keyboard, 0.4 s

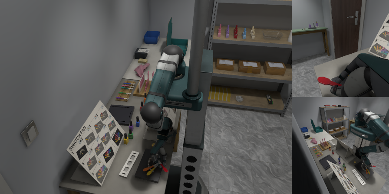R 60 1114 846, 31 74 -60, -89 0 -46, 0, tips 16 35 124, 16 56 126, 6 44 67. Base. Camera 1193, -2 60 80, 100 3 0

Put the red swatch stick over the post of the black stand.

> f3 w4 x1
